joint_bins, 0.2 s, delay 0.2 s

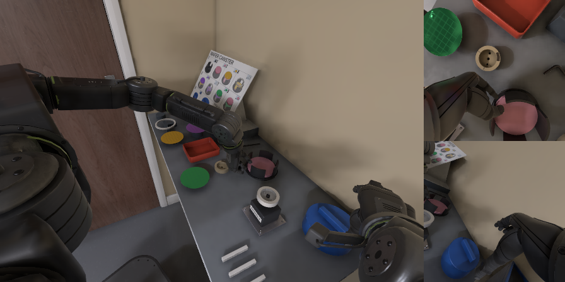R joints 87 108 -93 116 98 -23 -11, 453 -452 1040, 41 10 -91, 88 20 42, 81, tips 13 -10 103, 18 89 104, 3 90 105, -11 90 102, -24 88 86. L joints 78 -5 -96 66 69 -68 -132, 562 -142 887, 71 -38 -59, 52 -27 81, 8, tips 13 -25 104, 13 -54 106, 5 -37 62, -9 -34 56, -18 -33 50. Torso joints 730. Base. Camera 131 -421 1352, 56 59 -58, 72 -69 -1

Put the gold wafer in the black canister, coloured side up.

128 128 128 128 127 129 128 255 128 128 128 128 128 128 128 128 128 128 128 128 128 128 128 144 145 121 159 136 129 144 21 128 128 128 128 128 128 128 128 128 128 128 128 128 128 128 129 128 128 128
